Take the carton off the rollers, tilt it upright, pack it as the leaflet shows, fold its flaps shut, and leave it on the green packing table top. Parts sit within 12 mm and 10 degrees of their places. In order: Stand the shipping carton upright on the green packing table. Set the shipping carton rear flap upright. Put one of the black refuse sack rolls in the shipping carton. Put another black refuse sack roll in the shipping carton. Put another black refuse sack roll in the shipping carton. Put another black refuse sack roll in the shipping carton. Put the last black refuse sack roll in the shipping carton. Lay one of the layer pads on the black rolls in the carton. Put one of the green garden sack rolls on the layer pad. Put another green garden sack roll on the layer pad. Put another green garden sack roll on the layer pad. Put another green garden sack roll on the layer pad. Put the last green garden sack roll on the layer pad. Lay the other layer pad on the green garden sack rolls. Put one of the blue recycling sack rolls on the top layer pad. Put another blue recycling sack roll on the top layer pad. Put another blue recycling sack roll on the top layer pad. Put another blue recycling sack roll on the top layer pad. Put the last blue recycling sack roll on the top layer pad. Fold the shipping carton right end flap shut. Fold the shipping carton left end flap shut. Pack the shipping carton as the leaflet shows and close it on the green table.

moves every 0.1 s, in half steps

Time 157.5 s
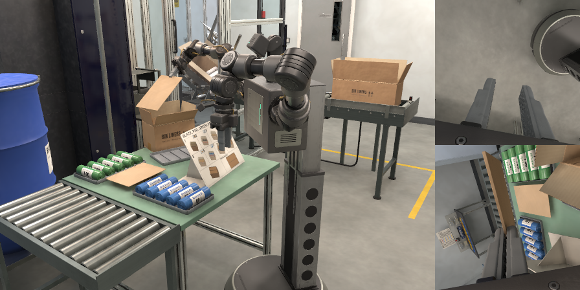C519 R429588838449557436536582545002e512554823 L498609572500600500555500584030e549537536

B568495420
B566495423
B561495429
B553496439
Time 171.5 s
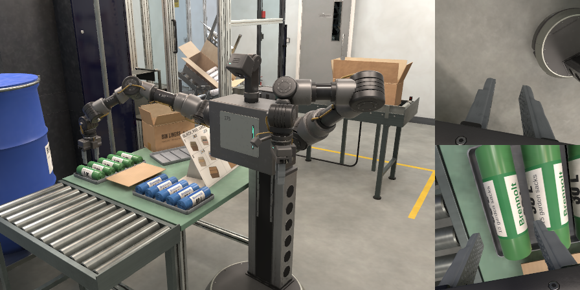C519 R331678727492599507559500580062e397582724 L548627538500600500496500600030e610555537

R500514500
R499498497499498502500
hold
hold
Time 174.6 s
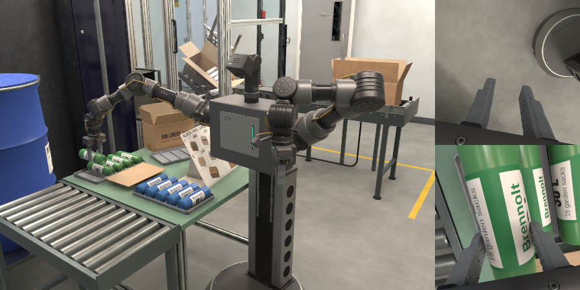C519 R336675734491599506560501580053e402578733 L548627538500600500496500600030e610555537

R557444586501508498500
R559446587501508498500
R560444585501508498500
R559442587501508498500
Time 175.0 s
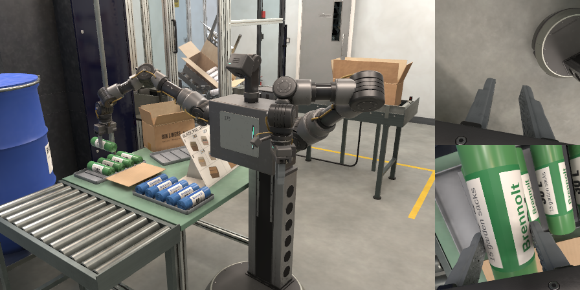C519 R348664751492599506565501576053e413570747 L548627538500600500496500600030e610555537

R559440587500508500500
R558442589500508500500
R559444587501508498500
R557442586503508499500
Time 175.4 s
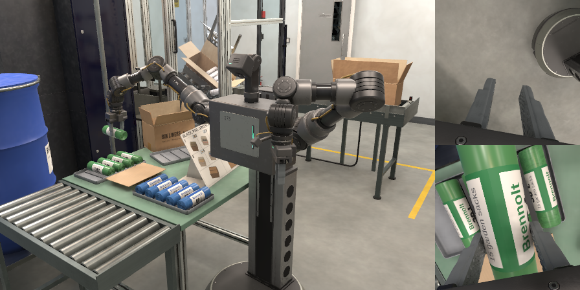C519 R359653769492599507569501573053e425562756 L548627538500600500496500600030e610555537

R558442584503508499500
R557442586500508500500
R557442586500508500500
R557442586500508500500
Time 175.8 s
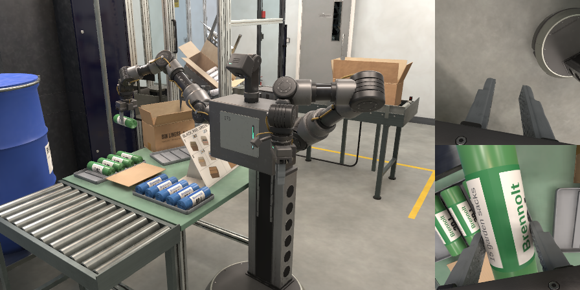C519 R371641786492599507573501569053e436555760 L548627538500600500496500600030e610555537

R557444586501508498500
R555446585501508498500
R555448585502508501500
R560456590502508501500
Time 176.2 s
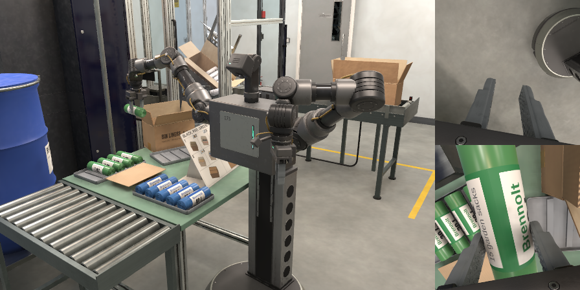C519 R382630804493599508576500565053e442552761 L548627538500600500496500600030e610555537

R563466591500510500500
R564478594501510498500
R563486598503510499500
R563492598503508499500
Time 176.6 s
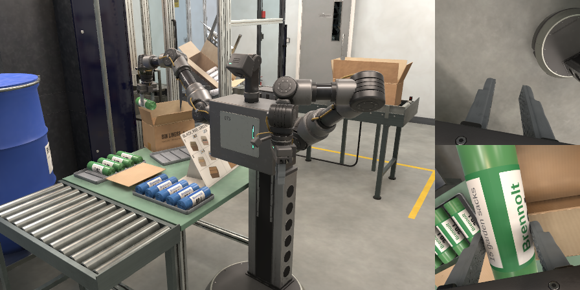C519 R395625823494599508581500559053e445554765 L548627538500600500496500600030e610555537

R562494595500508500500
R557496586502508501500
R548498571503508499500
R530498540
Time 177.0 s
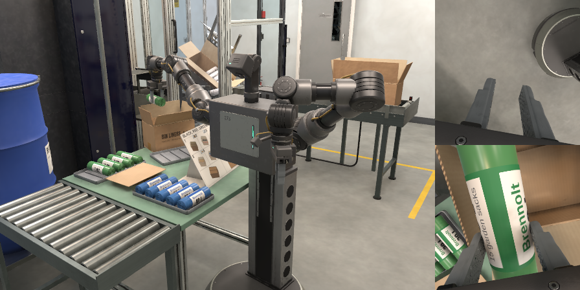C519 R407624840494599508584500555053e444562771 L548627538500600500496500600030e610555537

hold
R500498500500500500500
hold
hold
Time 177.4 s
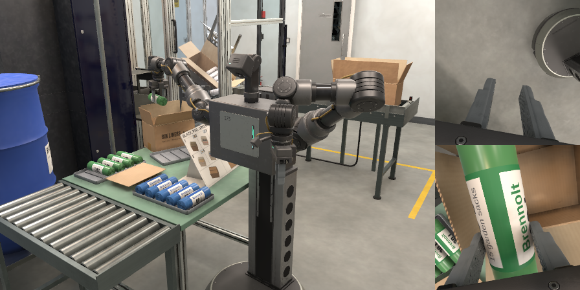C519 R408624842494599509584500554053e444564771 L548627538500600500496500600030e610555537

hold
R496530498
R493562497
R487590499
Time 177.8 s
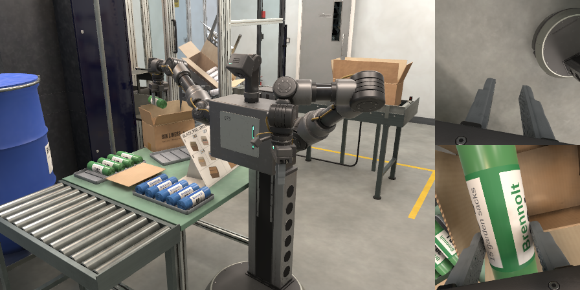C519 R407628842494599509584500554053e444565773 L548627538500600500496500600030e610555537

R488598503
R488600507
R491596509
R495598506
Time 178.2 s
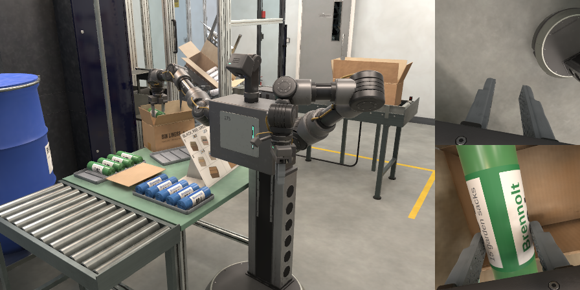C519 R405648843494600508584500554053e444575777 L548627538500600500496500600030e610555537

R498606504
R500610500
R500608500
R500588500
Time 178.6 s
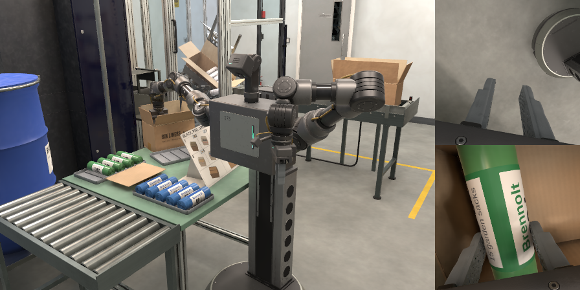C519 R405673843494600508584500554053e444588782 L548627538500600500496500600030e610555537

R498564499
R501540498502500501500
R501524498502498501510
R504508502500500500506
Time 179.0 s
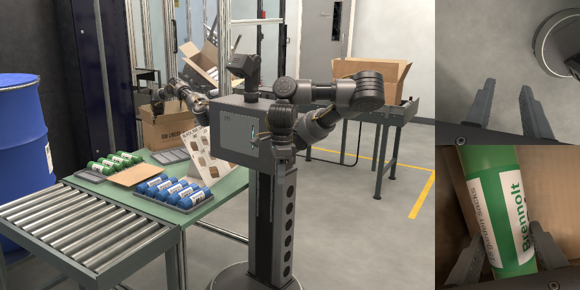C519 R404683843494599509584500555053e444594783 L548627538500600500496500600030e610555537

R504502502500500500500
R502498501
hold
hold
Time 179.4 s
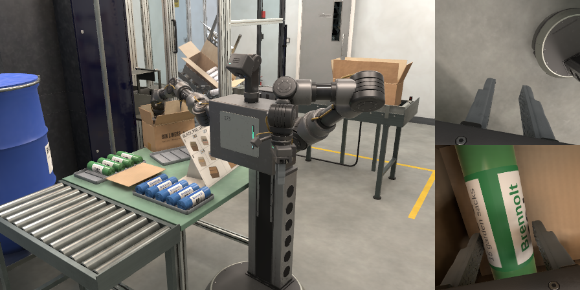C519 R405683843494599509584500555059e444594783 L548627538500600500496500600030e610555537

hold
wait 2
R500472500
R502440501500500500503
R504412500
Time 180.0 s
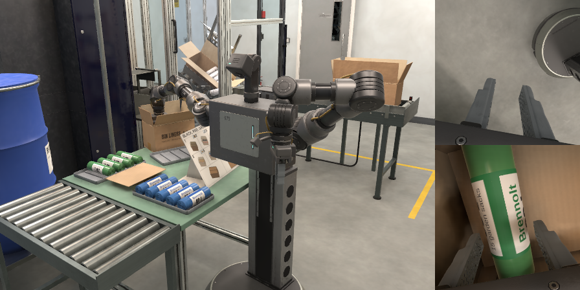C519 R405676843494599509584500555062e445590783 L548627538500600500496500600030e610555537

R508400502
R510390502
R510390502
R508390502
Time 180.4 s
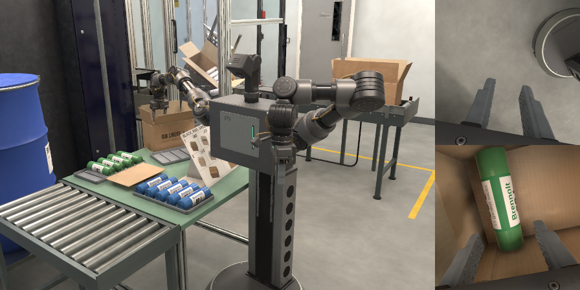C519 R407654844494599509584500555062e446577779 L548627538500600500496500600030e610555537

R504390500
R498392490
R486406474500498500500
R467436447500494500500
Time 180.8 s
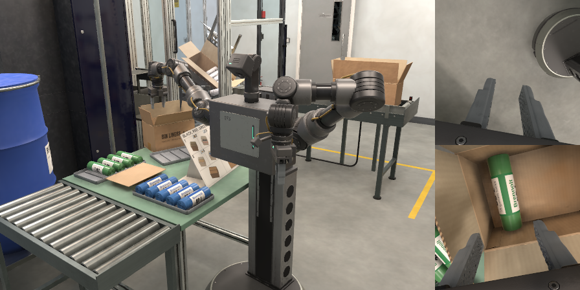C519 R405633841494599510583500555062e445566774 L548627538500600500496500600030e610555537

R450470422498492499500
R441494409498490499500
R440502406500490500500e500468476
R438504405499490502500
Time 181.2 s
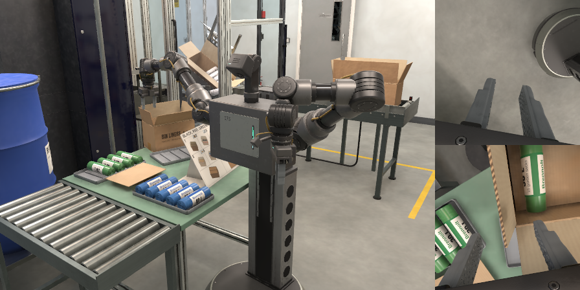C519 R393631822494599509579499561062e445557767 L548627538500600500496500600030e610555537

R440504406497492501500
R440508406497490501500
R441516409500490500500
R441526409500490500500
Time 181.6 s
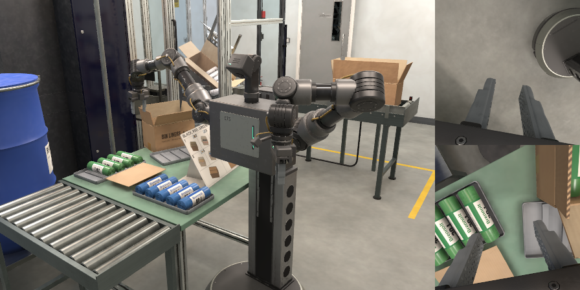C519 R381634803493599509575499566062e442554763 L548627538500600500496500600030e610555538

R444538412500492500500
R447550416497492501500
R449558419497492501500
R450560422499492502500
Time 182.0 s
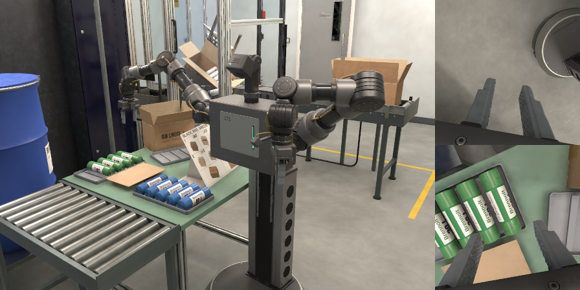C519 R370644786493599507571500570062e436557761 L548627538500600500496500600030e610555537

R450562422500492500500
R449562421500492500500
R449562421500492500500
R450560422499492502500
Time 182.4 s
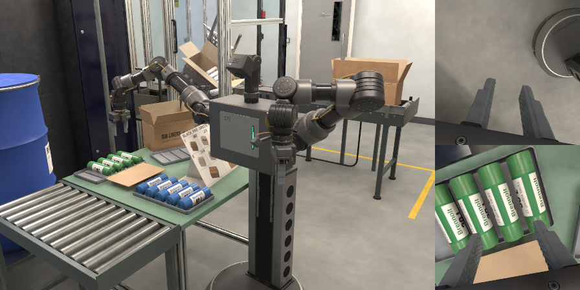C519 R360657770493599508567499574062e426563758 L548627538500600500496500600030e610555537

R450562422499492502500
R450562422499492502500
R451562420500492500500
R450560422500492500500
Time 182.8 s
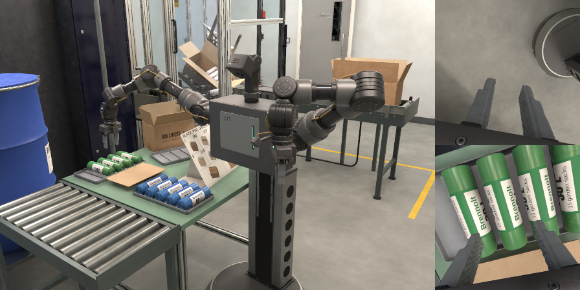C519 R350669754492599507563499578062e415573752 L548627538500600500496500600030e610555538

R451560424500492500500
R454556428499492502500
R462546440499494502500
R478526463
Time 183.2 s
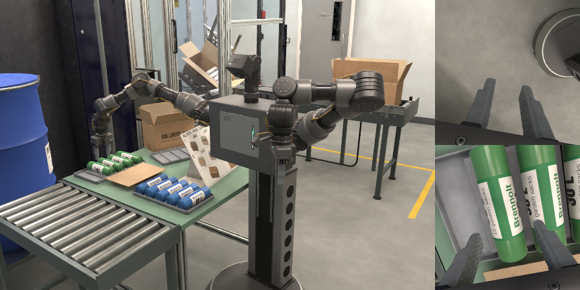C519 R342680741492599507559499581062e405581742 L548627538500600500496500600030e610555537

R492508485
hold
hold
hold
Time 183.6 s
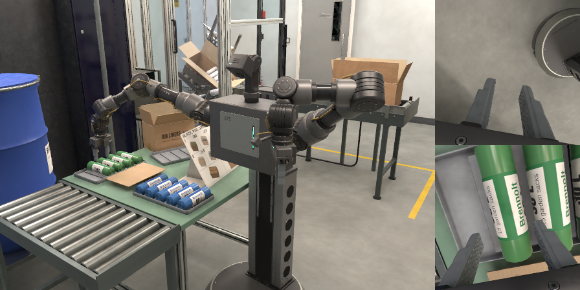C519 R341680740491599506559500581062e404582741 L548627538500600500496500600030e610555537

R500532500
R500562500
R501578503
R499570502
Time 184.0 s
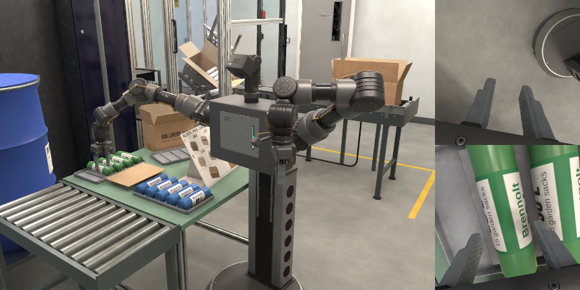C519 R341692740492599506559500581062e402588740 L548627538500600500496500600030e610555538

R502552501
R501530498
R501512498
R500504500
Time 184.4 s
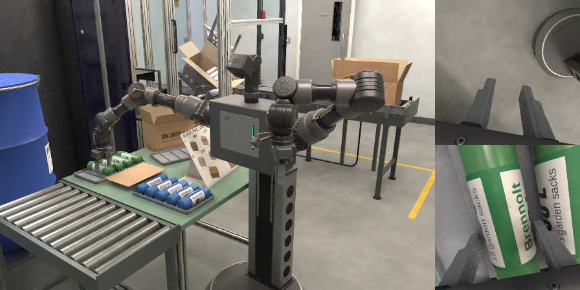C519 R341698740491599506559500581062e400593739 L548627538500600500496500600030e610555537

hold
R500500500500500500460
R500500500500500500460
R500498500500500500460
R502498501500500500460
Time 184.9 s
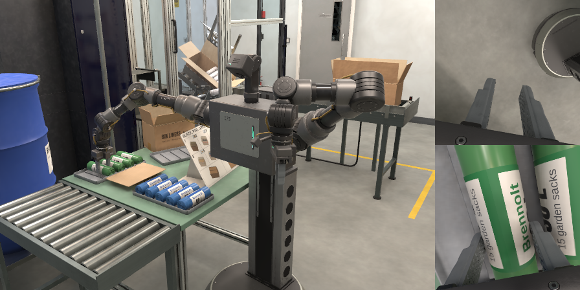C519 R341698740491599506559500581053e400593739 L548627538500600500496500600030e610555537

R502500501500500500490
R500500500500500500490
R500500500500500500490
hold
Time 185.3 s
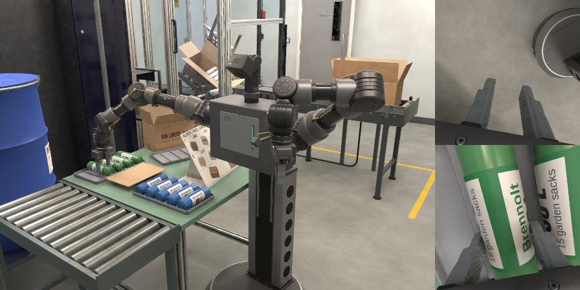C519 R341698740491599506559500581053e400593739 L548627538500600500496500600030e610555537

hold
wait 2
R500474500
R500444500
R505414504
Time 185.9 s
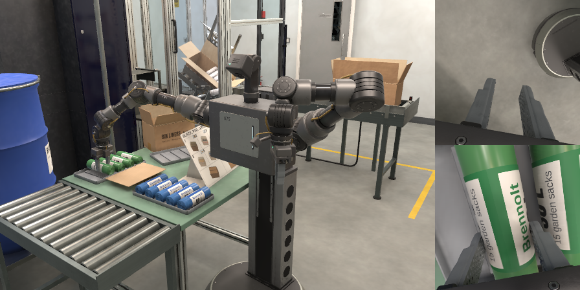C519 R341693741491599506559500581053e402590740 L548627538500600500496500600030e610555537

R515400516
R530402536500502500500
R546416557500506500500
R555432572501508498500
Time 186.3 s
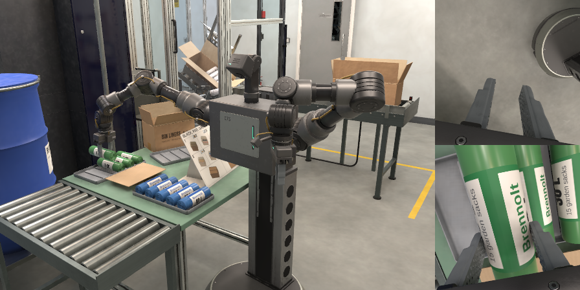C519 R346675747491599506560501580053e410578749 L548627538500600500496500600030e610555537

R559436578501508498500
R561436577501508498500e564442539
R560434574500508500500e564440532
R561432577500508500500
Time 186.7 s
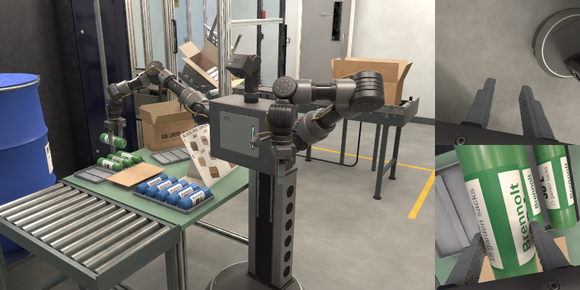C519 R358662762492599506565501576053e423567757 L548627538500600500496500600030e610555537

R560434579500508500500
R561436577501508498500
R558436575501508498500
R558436575501508498500
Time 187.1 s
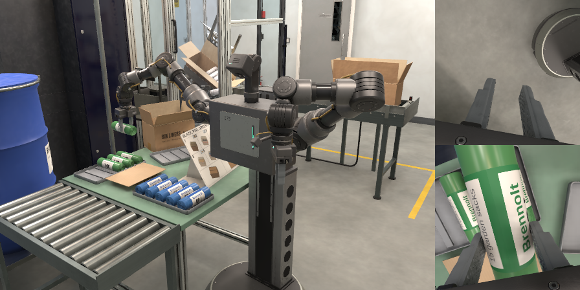C519 R370649778492599507569500573053e436558762 L548627538500600500496500600030e610555537

R559434576502508501500
R559436576502508501500
R559436576500508500500
R559440576501508498500
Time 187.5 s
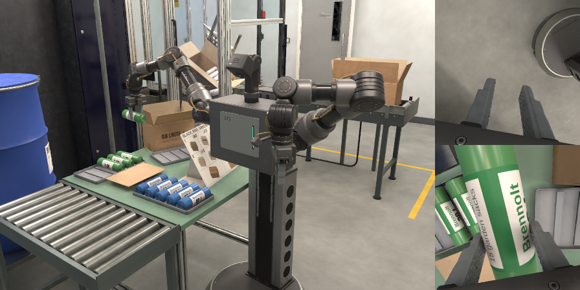C519 R381638791492599507572500569053e446551763 L548627538500600500496500600030e610555537

R560442579501508498500
R563452582500508500500
R565464583500508500500
R570478588502508501500
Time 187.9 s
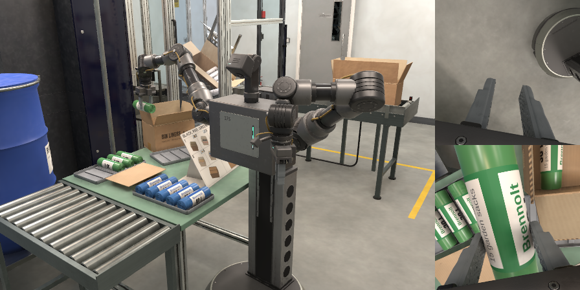C519 R395626810493599507576501564053e453548764 L548627538500600500496500600030e610555537

R570488590503510499500
R570494590501510498500
R570496590500510500500
R569498589502508501500
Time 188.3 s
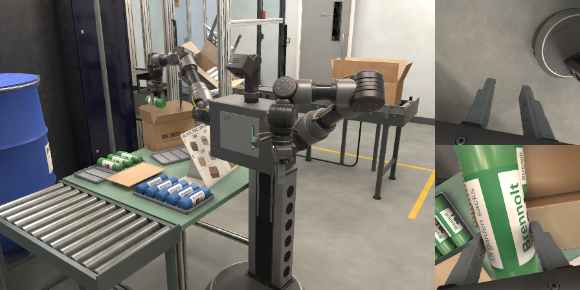C519 R409625828494600508580501559053e456552768 L548627538500600500496500600030e610555537

R570496590503508499500
R563494582503508499500
R553496567501508498500
R531498539
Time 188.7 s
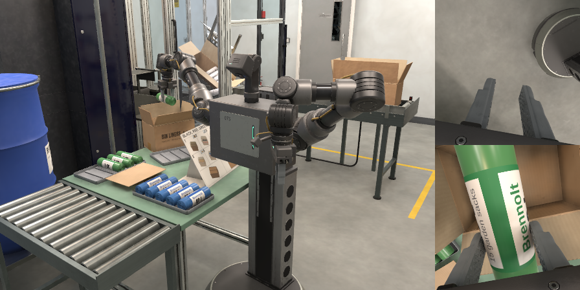C519 R422624844494599508584500555053e455559773 L548627538500600500496500600030e610555537

hold
R500498500502500501500
hold
hold
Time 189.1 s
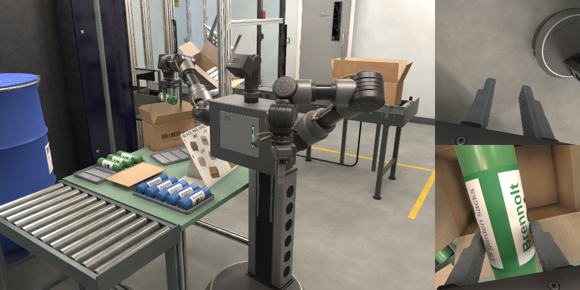C519 R423624846494599509584500554053e455560774 L548627538500600500496500600030e610555537

B496500500
B483500501
B467500501
B455500500
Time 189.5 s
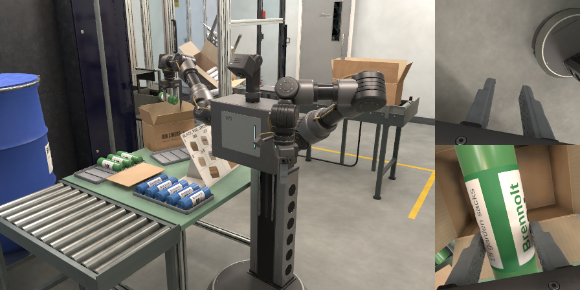C519 R425624848495599509584499555053e458560778 L552627541501600501496499600030e615555542

B455500499
B464500500
B481500500
hold
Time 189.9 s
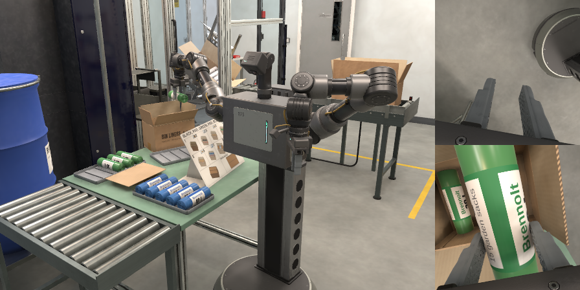C519 R438625862493599508584501555053e469560789 L564626555499600499496501600030e625555553

hold
hold
hold
hold
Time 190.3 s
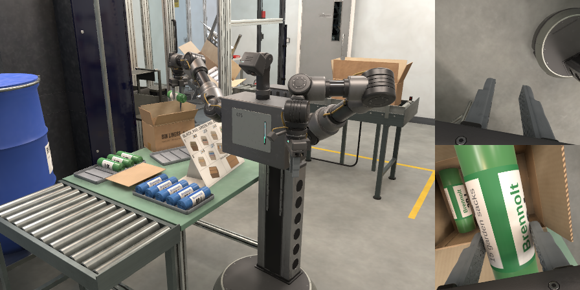C519 R437624860494599509584500555053e468560789 L563627553500600500496500600030e625555553

hold
hold
hold
hold
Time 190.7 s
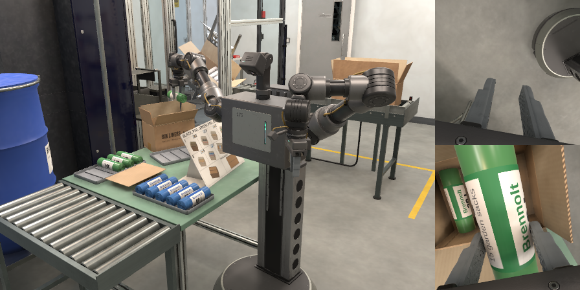C519 R436624860494599509584500555053e468560789 L563627553500600500496500600030e625555553

hold
R504530506
R503562508
R504592511
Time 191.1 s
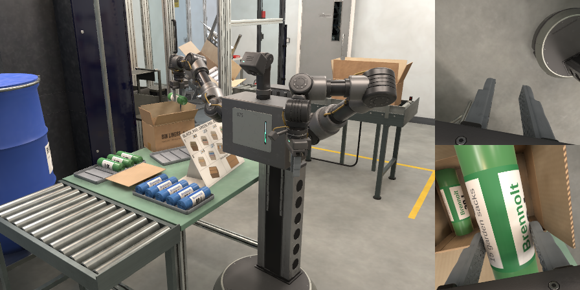C519 R437630861494599509584500555053e469562791 L563627553500600500496500600030e625555553

R502598514
R500602515
R496596514
R495598506
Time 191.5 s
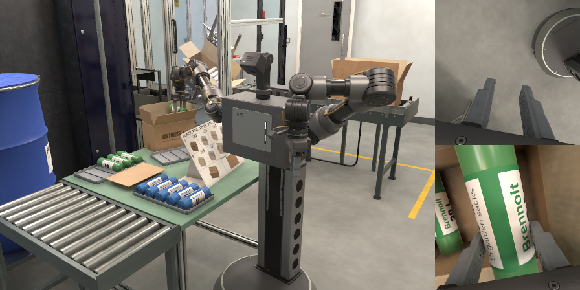C519 R437650864494599508584500555053e471573796 L563627553500600500496500600030e625555553

R496606503
R500610500
R500608500
R500588500
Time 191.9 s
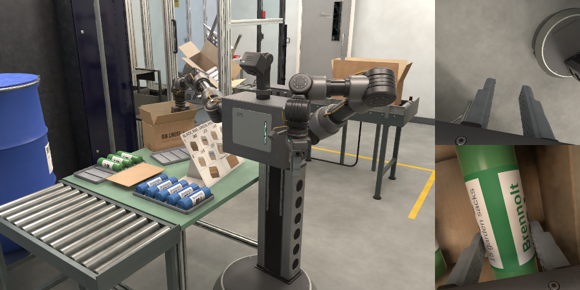C519 R437670864494599508584500555053e471586801 L563627553500600500496500600030e625555553

R500564500
R501538498
R501524498500500500510
R500510500500502500506
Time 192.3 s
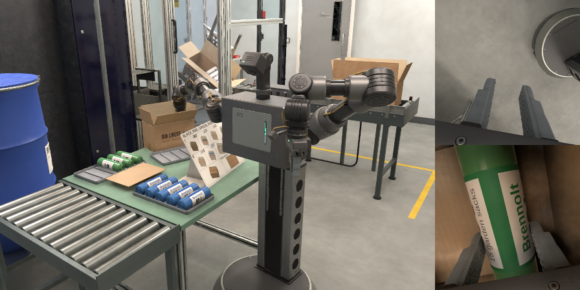C519 R437683864494599509584500555053e471592802 L563627553500600500496500600030e625555553

R498502499
hold
hold
hold
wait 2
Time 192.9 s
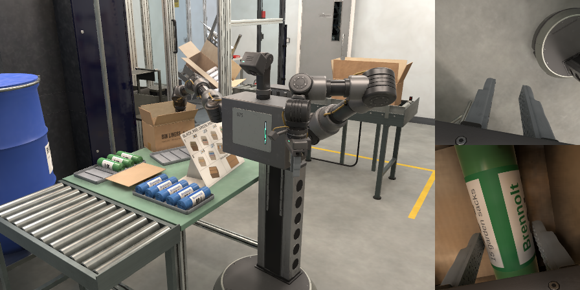C519 R436683864494599509584500554059e471592802 L563627553500600500496500600030e625555553

R500470500
R501438498500500500503
R500408496
R497396492
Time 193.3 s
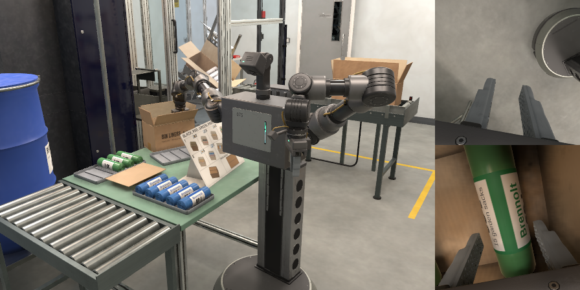C519 R436673864494599509584500554062e471585801 L563627553500600500496500600030e625555553

R493388490
R486388487500498500500
R475396473
R466406455498496499500
